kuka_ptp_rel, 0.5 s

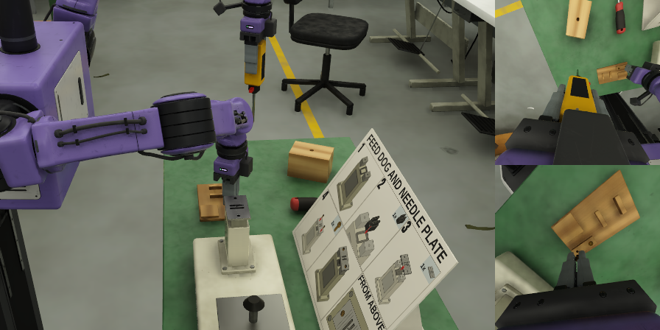R joints 100 -2 63 84 82 76 -100, 435 86 53, 0 0 -100, 36 93 0, 8. L joints 163 10 -2 100 10 -75 0, 492 309 294, 0 1 -100, -35 -94 0, 46. Torso joints 728. Base. Camera 424 -1017 812, 4 85 -52, 100 -3 2

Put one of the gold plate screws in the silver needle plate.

R: PTP_REL {A1 5.06, A2 2.58, A3 2.69, A4 3.08, A5 2.15, A6 3.94, A7 -2.06}
R: GRIP(5.6)
L: GRIP(36.6)
